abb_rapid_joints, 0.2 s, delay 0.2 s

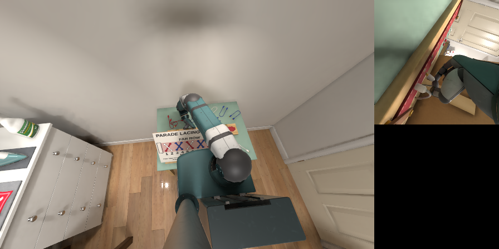R joints -17 95 58 97 107, 361 122 51, -83 35 -44, -39 -92 0, 0, tips 17 36 107, 20 50 108, 6 45 64. Torso joints 834. Base. Head -6 63. Camera 2 167 965, 45 -4 -89, -10 -100 0
MoveAbsJ [-17.1,94.6,57.6,97.2,106.5], vmax, fine, tool0;
g_MoveTo 0.0;
Set_thumb [17.4,36.0,106.8];
Set_index [19.7,49.7,107.9];
Set_middle [6.4,44.8,63.7];
Set_torso [833.5];
Set_base [0.0,0.0,0.0];
Set_head [-5.6,63.1];

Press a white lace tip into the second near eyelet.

MoveAbsJ [-16.0,95.5,55.3,98.5,106.5], vmax, fine, tool0;
g_MoveTo 0.1;
Set_thumb [18.4,43.9,102.9];
Set_index [21.0,41.7,102.9];
Set_middle [6.4,44.8,62.7];
Set_base [0.1,0.0,0.0];
